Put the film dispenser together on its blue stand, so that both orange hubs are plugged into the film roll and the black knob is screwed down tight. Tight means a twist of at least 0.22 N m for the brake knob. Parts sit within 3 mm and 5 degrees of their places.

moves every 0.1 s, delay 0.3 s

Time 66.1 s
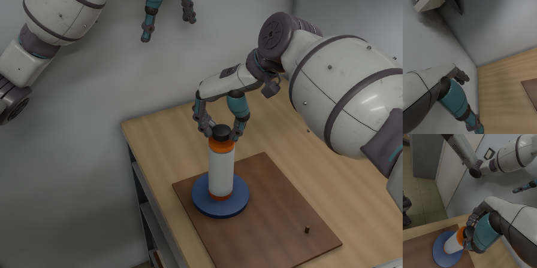C541 R511635406500600500410500543034t521528653i530582654m505583654e568582292 L482606472500600500429500430119t521513652i530370654m506370654e382630437

R498498502501537500500i500482495
R498498502501534500500e501470487
R498498502501532500500i499483495
R499498502501532499500e498482498
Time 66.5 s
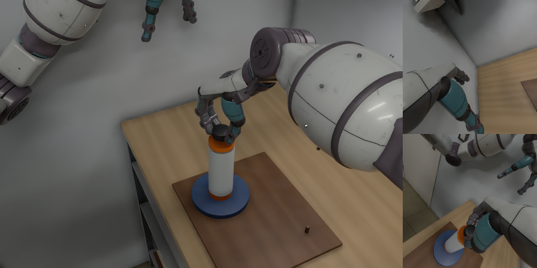C541 R511636406500600499437501577030t522533652i530582653m506583653e570575285 L482606472500600500429500430119t521513652i530370654m506370654e382630437

R499499501500533499500e500505502
R499498502500535499500
R500498502500536499500
R500498503500539499500
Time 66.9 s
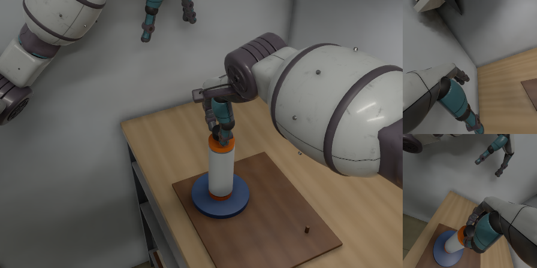C541 R510636407500600500479500598029t521532653i531581653m506583653e570565281 L482606472500600500429500430119t521513652i530370654m506370654e382630437

R500498503500543499500
R500499503499547499500e485493539
R501499503499552499500
R502499502499556498500e473493555
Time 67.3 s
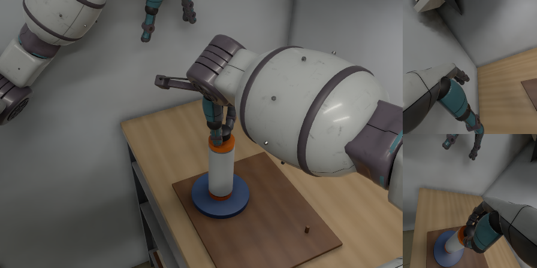C541 R510636407499600501540500591029t521533653i531581653m505583653e568567289 L482606472500600500429500430119t521513652i530370654m506370654e382630437

R502499502498557498500e469495557
R501499502497557499500e463475554
R502499501497558499500e458459549
R502499500498551499500e459457540 Le499499500
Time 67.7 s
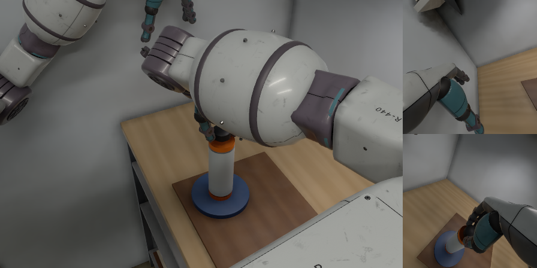C541 R511636408499600502593500537029t521533653i531581653m505583653e559565309 L481606472500600500429500430119t521513652i530370654m506370654e382630437

R501498500498531499500
Rt505531490m501490497
Re497496502
Le502501499
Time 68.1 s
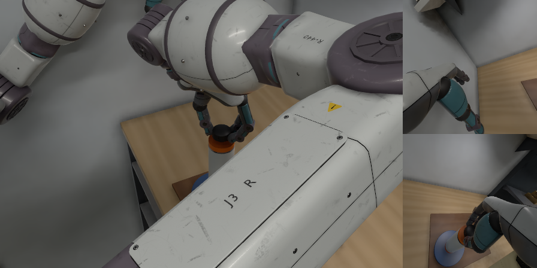C541 R511636408500600502596500473029t520533652i531581653m505584653e547553323 L481606473500600500429500430119t521513652i530370654m506370654e382630437

hold
hold
R501498500500499500500t503520494i499489497m501494498
R501499499500498501500t500505499i500497499m500498499
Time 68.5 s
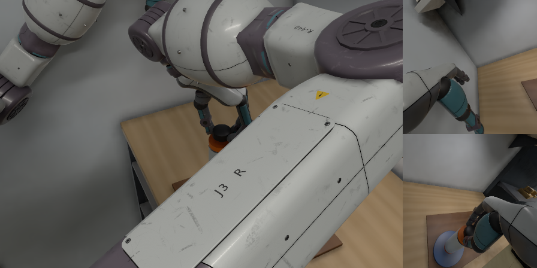C541 R512636408500600500595500469029t521533653i531581653m505583653e545550325 L482606472500600500429500430119t521513652i530370654m506370654e382630437

R501499499500497501500t500499500i500501500m500501500
R500499500500496501500
R500499500500491500500t500501500i500501500m500501500
R500499500500484500500t499500500i500501500m500501500
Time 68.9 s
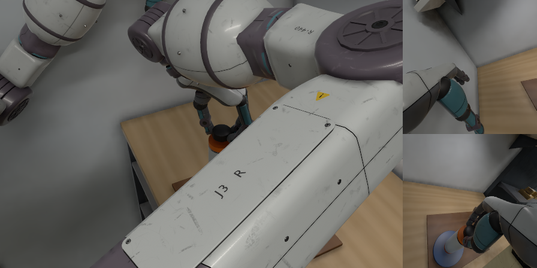C541 R512636408500600500596500471032t522531653i531582654m505584653e545550324 L482606472500600500429500430119t521513652i530370654m506370654e383630437

R499499499500468500500t499498499i500503500m500504500e513491479
R499499499500452500500t499493499i500507500m500507500e521487465
R498499498500443500500t500493500i499506501m500506501
R498500498500442501500t500496501i499505501e531499449
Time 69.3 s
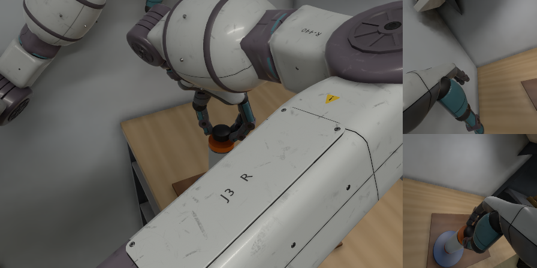C541 R511635408500600500600500497035t522529653i531584654m505586653e548549320 L482606473500600500429500430119t521513652i530370654m506370654e383630437

R499500498500443501500t500500501m500500501
R499500499501445501500e529509447
R500501498501451502500t500501500
R500500498501457502500e515503464
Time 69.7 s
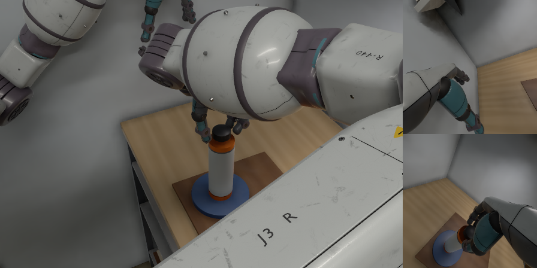C541 R511635408501600499577500563047t521523653i530590655m505592654e556546306 L482606472500600500429500430119t521513652i530370654m506370654e383630437

R500501498501461502500e509498473
R500500499501465502500m500501500
R500500499500469502500
R501500500500471501500
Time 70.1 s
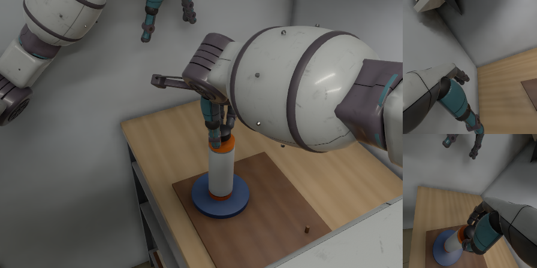C541 R510635407501600499513501599046t521525653i530591655m505591654e565548287 L482606472500600500429500430119t521513652i530370654m506370654e383630437

R501500500501471501500
R501501500500470502500e510538497
R501500500500469502500e511555500
R500502499500469501500e508564506
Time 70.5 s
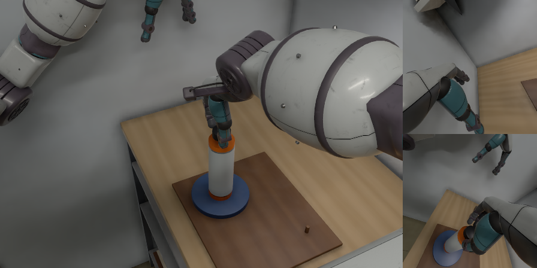C541 R510635407502600500475501597046t521525653i530591655m505592654e567550283 L482606472500600500429500430119t521513652i530370654m506370654e383630437

R501502499499468501500
R501502499499463501500
R501500500499459500500
R499501500499467500500
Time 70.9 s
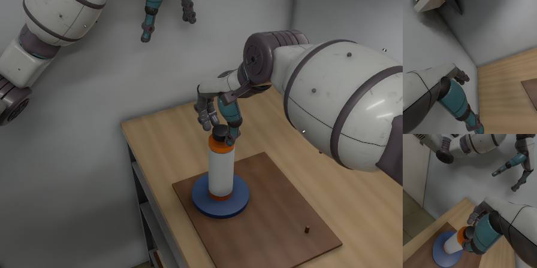C541 R510635406501600501436500576046t521525653i530591655m505592654e570570283 L482606472500600500429500430119t521513652i530370654m506370654e382630437

R499500500499483501500e494506516
hold
R500500499499499500500
hold
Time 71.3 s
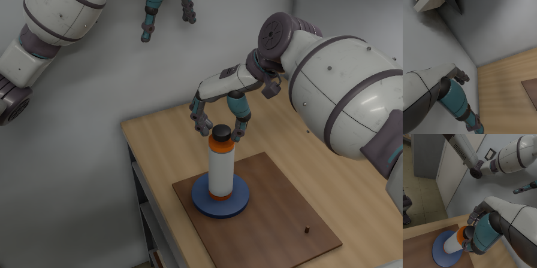C541 R511635406500600501407500536046t521525653i530591655m505592654e568583293 L482606473500600500429500430119t521513652i530370654m506370654e383630437

hold
R500501501500501500500t500504500i500496500m500496500
R500501500500502500500t500507500i500493500m500493500
R500500499500503500500t500510500i500490500m500490500
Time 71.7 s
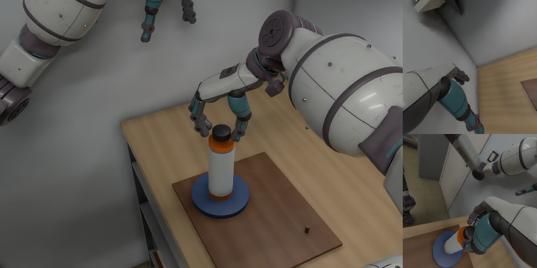C541 R511635406500600500407500536046t521525653i530591655m505592654e568582294 L482606472500600500429500430119t521513652i530370654m506370654e383630437

R500499499500504500500t500499500i500495500m500493500
R499500500500509500500i500495500m500495500
R499500501500515500500t501507499i500495499m501498499
R499499501500524500500t502521496i500488497m501495498e506486482
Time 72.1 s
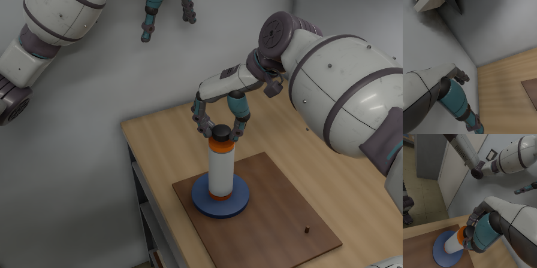C541 R511635406500600500408500539034t521529654i530583655m505583655e568582293 L482606472500600500429500430119t521513652i530370654m506370654e383630437

R500499500500532500500t503533491i500482494m501492497
R499499500501536500500t504534489i499480493m500491496e505472479
R499499501501535500500t504533489i499479492m500490496
R499498501501533500500t505532490i499480493
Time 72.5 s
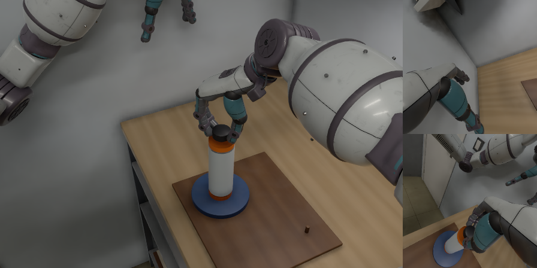C541 R511636406500600499426501567030t520530653i530581655m506581654e570577286 L482606472500600500429500430119t521513652i530370654m506370654e383630437

R499498501501532500500t505531490m501491497
R499499501501532499500t505529491i499481494e499488498
R499499501500534499500i499482494m501492497e500507504
R500499501500536499500t504527492
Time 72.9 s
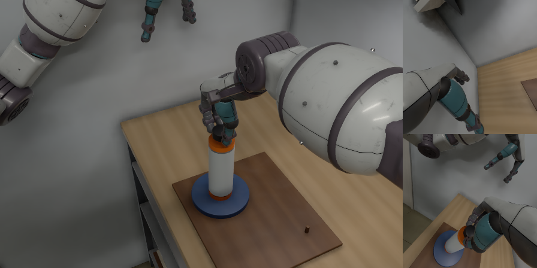C541 R510636407500600499461501592029t520531653i531581654m505581654e571568282 L482606472500600500429500430119t521513652i530370654m506370654e383630437

R500499502501537499500i499483494
R500499502500540499500t504526492m500492497
R500499501500544499500e487491533
R500499502500549499500
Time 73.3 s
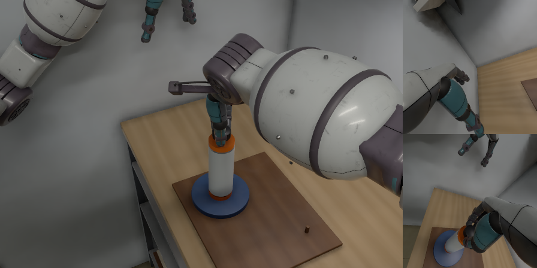C541 R510636407499600500510500600029t520531653i531581655m506581654e570567283 L482606472500600500429500430119t521513652i530370654m506370654e383631437

R500499501499554498500e476491552
R501499501498557499500t505527492i498482494
R500499501498558498500e467489556
R500499500498558498500e459467554
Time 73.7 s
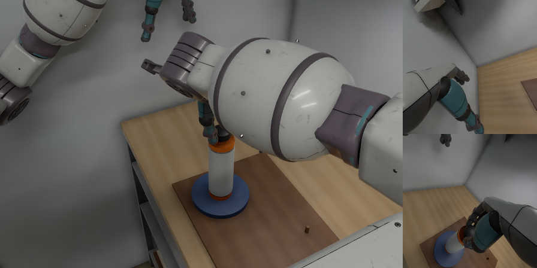C541 R511636408498600501576501565029t521531653i531581654m505581654e564565300 L482606472500600500429500430119t521513652i530370654m506370654e383630437

R500499500498557498500e456455548
R500499500498543499500t504528492i500481494e464465533 Le500502500
R500498500498521499500
hold
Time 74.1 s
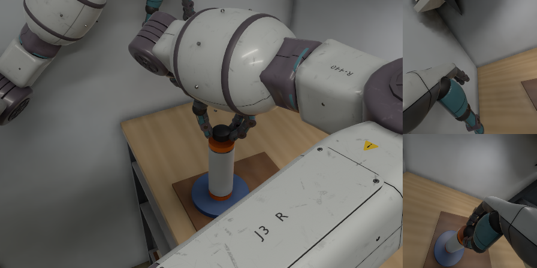C541 R512636408499600502600501497029t521531653i529582654m505581654e554559316 L482606472500600500429500430119t521513652i530370654m506370654e383630437

hold
Rt503521494i499485495m501494498
Rt503519495i499486496m501495498
hold
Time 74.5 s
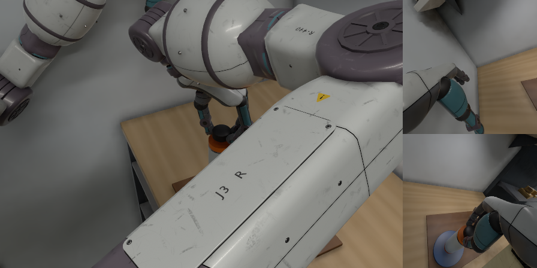C541 R512636408500600500595500469029t521532653i530581654m505581654e545551325 L482606472500600500429500430119t521513652i530370654m506370654e383630437

R499498500t503520495
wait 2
Rm500494498
R500498500500499500500t501510498i499493498m500497499
R500498500500498500500t500499500i500499500m501500500
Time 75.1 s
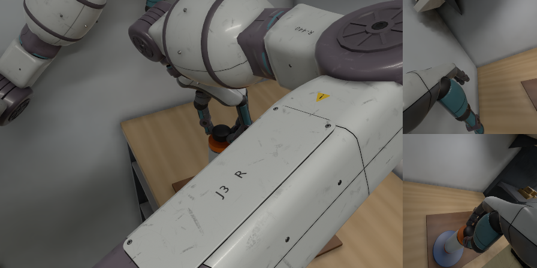C541 R512636408500600500595500469030t521531653i530582654m506582654e545551325 L482606472500600500429500430119t521513652i530370654m506370654e383630437

R500498500500497500500i500501500m500501500
R499498500500496500500m500501500
R499499500500492500500t500500499i500501500m500501500
R499499500500484501500t500499500i500501500m500501500e506492489
R499499500500467501500t500495500i500505500m500505500
